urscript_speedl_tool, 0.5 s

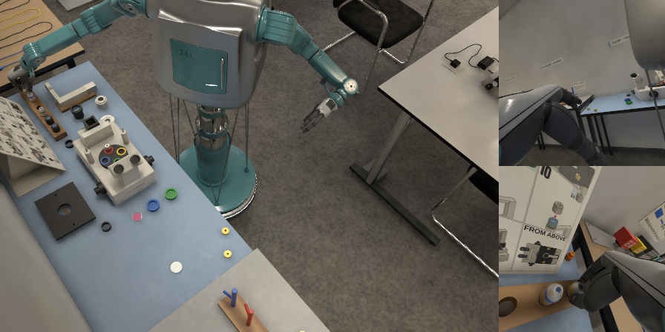R -863 1414 1271, 0 100 0, -100 0 6, 9, tips 15 29 124, 15 62 126, 6 44 68. L 295 1320 1065, -68 67 -28, 21 55 80, 96, tips 15 12 123, 21 -106 124, 4 -106 125. Base. Camera 1471, 5 84 54, 100 -6 0

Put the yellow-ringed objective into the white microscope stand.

speedl(in_tool([0.025, 0.001, -0.112, 0.00, 0.00, -0.04]), a=5) # right
rq_move(255) # right
set_thumb([0.000, 0.000, 0.000]) # right
set_index([0.000, 0.000, 0.000]) # right
set_middle([0.000, 0.000, -0.006]) # right
speedl(in_tool([0.000, 0.000, 0.000, 0.00, 0.00, 0.00]), a=5) # left
rq_move(0) # left
set_thumb([0.000, 0.000, 0.000]) # left
set_index([0.000, 0.000, 0.000]) # left
set_middle([0.000, 0.000, 0.000]) # left
set_base([0.000, 0.000, 0.000])
